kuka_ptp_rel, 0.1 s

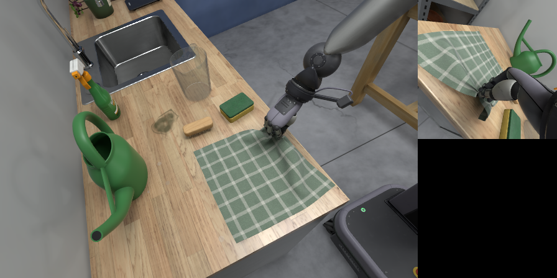R joints 159 27 -24 107 34 -15 -76, 485 -356 53, 0 -4 -100, 99 13 0, 0, tips 12 35 106, 18 41 105, 3 39 106, -11 38 102. Torso joints 741. Camera 709 -98 543, -9 -57 -82, -90 40 -18

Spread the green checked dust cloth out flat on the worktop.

PTP_REL {A1 0.15, A2 -0.58, A3 0.29, A4 1.50, A5 -0.04, A6 3.00, A7 -0.10}
